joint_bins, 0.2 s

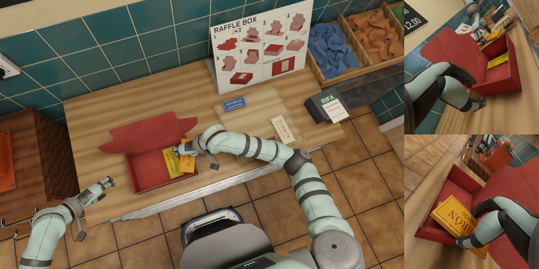R joints 53 27 -43 100 85 -88 22, 456 11 119, 0 0 -100, 37 93 -1, 49, tips 13 8 105, 17 70 105, 3 70 105. L joints 12 82 -16 112 127 -49 -32, 422 307 151, 15 -22 -97, -54 80 -26, 35, tips 12 -16 104, 18 -63 105, 3 -64 105. Torso joints 309. Base. Camera 251 31 1010, 28 -10 -95, -33 -94 1

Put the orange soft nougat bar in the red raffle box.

145 103 121 93 137 133 98 109 128 128 128 128 128 128 128 128 128 128 128 128 128 128 128 128 111 128 128 128 128 128 128 128 128 128 128 128 128 128
